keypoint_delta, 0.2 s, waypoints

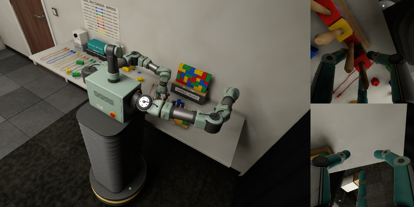R 528 879 809, 0 100 0, 22 0 -97, 60, tips 0 -38 147, 33 19 147, -33 19 147. L 126 941 1026, -8 99 -12, -53 -15 -84, 31, tips 0 20 144, 22 -12 146, -22 -12 146. Base. Camera 1069, 7 69 72, 100 -10 0

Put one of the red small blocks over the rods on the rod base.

R500500500501500496499500504t500500500i500500500m500500500 L500500500508502512493498488t500498500i496501499m504501499 B500500500
